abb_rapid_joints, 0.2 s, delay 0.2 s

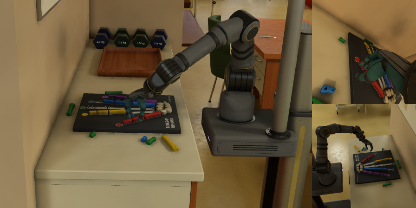R joints -84 28 -48 100 -24 56 93, 448 222 57, 5 -6 -100, 77 -64 7, 25, tips 13 21 104, 18 58 106, 3 58 106. Torso joints 512. Base. Camera 466 1688 658, -5 -93 -35, -100 4 4
MoveAbsJ [-83.7,28.3,-47.9,99.6,-24.4,56.2,93.4], vmax, fine, tool0;
g_MoveTo 24.7;
Set_thumb [12.8,20.6,104.2];
Set_index [18.0,58.1,105.7];
Set_middle [3.3,57.7,105.5];
Set_torso [511.6];
Set_base [0.0,0.0,0.0];

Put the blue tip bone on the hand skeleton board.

MoveAbsJ [-90.6,22.5,-44.7,106.1,-29.9,48.0,89.9], vmax, fine, tool0;
g_MoveTo 25.4;
Set_thumb [13.0,20.5,104.2];
Set_index [18.0,58.4,105.7];
Set_middle [3.3,57.3,105.4];
Set_base [0.0,-0.2,0.0];
